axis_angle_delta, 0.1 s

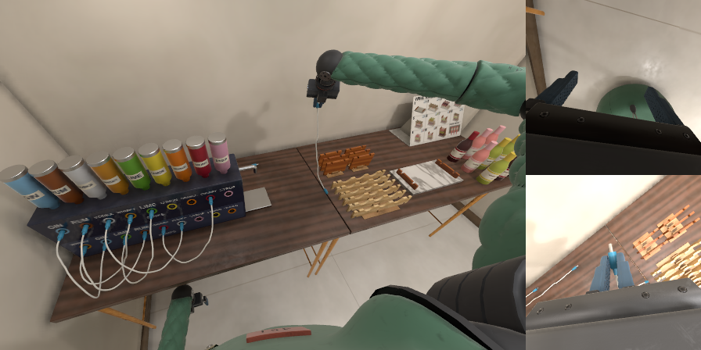R 832 -465 1210, 46 -21 -86, -42 -91 0, 13. L 439 242 429, 0 0 -100, 0 -100 0, 110. Base. Camera 137 -27 1612, 66 -19 -72, -28 -96 0

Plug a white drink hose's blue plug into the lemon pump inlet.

right position: -1.2 1.1 0.8; rotation: 0.01 0.02 1.00 8.5; gripper: 0.0
left position: 0.0 0.0 0.0
base: 0.0 0.0 0.0
